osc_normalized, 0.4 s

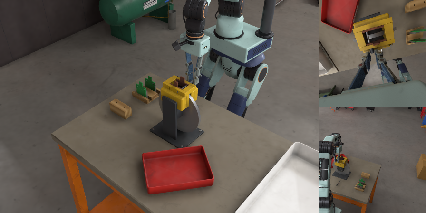R 515 212 1047, 0 0 -100, 10 -100 0, 18. Camera 1369 983 1839, -51 -58 -63, -74 67 -2

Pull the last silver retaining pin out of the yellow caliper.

[0.057, 0.008, -0.006, 0.000, 0.000, 0.000, 0.74]
